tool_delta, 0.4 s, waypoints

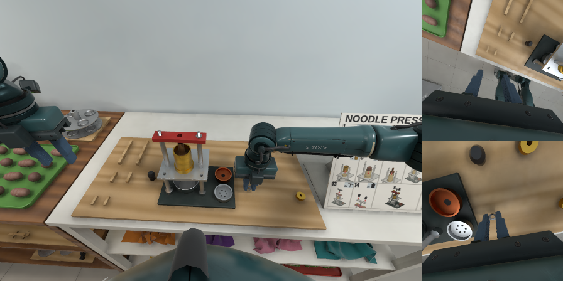R 124 489 311, 0 100 1, 100 0 -5, 15. L -343 295 260, 0 100 1, 99 0 12, 42. Base. Camera 538, 0 68 73, 100 0 0

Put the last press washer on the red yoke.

R502499343500500500497 B500500500
